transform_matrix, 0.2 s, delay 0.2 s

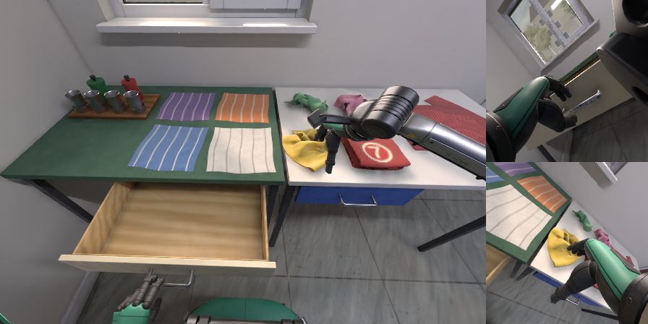R 495 -199 943, 0 0 -100, 100 0 0, 96, tips 15 -12 123, 21 106 124, 4 106 125, -13 107 122, -28 104 102. L 190 232 714, 70 1 -71, -71 -1 -70, 40, tips 15 -20 124, 24 -75 125, 6 -74 125, -10 -41 66, -21 -39 60. Base. Camera 129 3 1309, 66 3 -75, 4 -100 0
right matrix: -0.002 1.000 0.002 0.495 1.000 0.002 -0.001 -0.199 -0.001 0.002 -1.000 0.943; gripper: 0.096; thumb: 0.015 -0.012 0.123; index: 0.021 0.106 0.124; middle: 0.004 0.106 0.125; ring: -0.013 0.107 0.122; little: -0.028 0.104 0.102
left matrix: 0.012 -0.709 0.705 0.190 -1.000 -0.006 0.011 0.232 -0.004 -0.705 -0.709 0.714; gripper: 0.040; thumb: 0.015 -0.020 0.124; index: 0.024 -0.075 0.125; middle: 0.006 -0.074 0.125; ring: -0.010 -0.041 0.066; little: -0.021 -0.039 0.060
base: 0.000 0.000 0.000

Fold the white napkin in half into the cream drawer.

left matrix: 0.013 -0.708 0.706 0.189 -1.000 -0.007 0.012 0.234 -0.004 -0.706 -0.708 0.728; index: 0.024 -0.074 0.125
